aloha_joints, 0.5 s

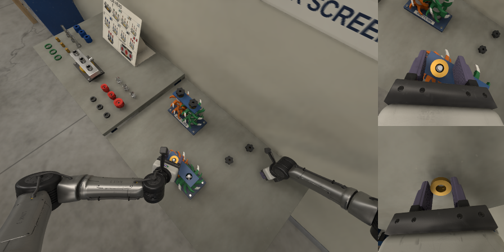R joints 26 57 -77 86 53 -48 -162, 338 -410 42, 0 0 -100, 37 -93 0, 39. L joints 38 38 -95 122 -17 -68 -98, 376 66 228, 73 -30 -62, -38 -92 0, 55. Torso joints 592. Base. Head 0 66. Camera 219 0 917, 41 0 -91, 0 -100 0
[0.668, 0.657, -1.664, 2.130, -0.289, -1.190, -1.716, 0.59, 0.452, 1.003, -1.350, 1.503, 0.927, -0.830, -2.834, 0.42, 0.592, 0.000, 0.000, 0.000, 0.002, 1.152]

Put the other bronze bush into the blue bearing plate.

[0.799, 0.823, -1.677, 2.087, -0.217, -0.795, -1.784, 0.59, 0.485, 0.996, -1.337, 1.820, 0.788, -1.075, -2.563, 0.33, 0.591, 0.000, 0.000, 0.000, 0.003, 1.152]
